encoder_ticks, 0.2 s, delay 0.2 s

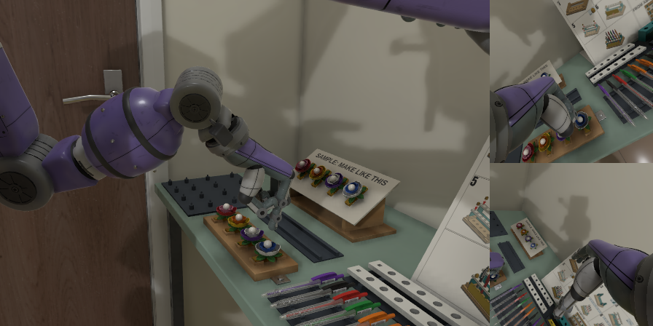R joints 89 44 -38 115 64 -102 35, 493 -163 372, 0 0 -100, 95 30 0, 96, tips 15 -12 123, 21 106 124, 4 106 125, -13 107 122. L joints 32 12 -34 118 -1 -88 30, 439 40 73, 0 -1 -100, -99 13 0, 0, tips 26 -48 83, 17 -54 126, 6 -44 77, -10 -40 72. Torso joints 481. Base. Camera 83 -458 339, 51 82 -27, 85 -53 1
3055,2543,1621,3355,2778,892,2443,96,15,-12,123,21,106,124,4,106,125,-13,107,122,2410,2182,1657,3385,2039,1047,2390,0,26,-48,83,17,-54,126,6,-44,77,-10,-40,72,481,0,0,2048

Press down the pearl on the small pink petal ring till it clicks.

3055,2543,1621,3355,2778,892,2443,96,15,-12,123,21,106,124,4,106,125,-13,107,122,2404,2185,1656,3381,2037,1058,2392,0,21,-45,81,18,-48,125,6,-44,74,-10,-40,66,481,0,0,2048
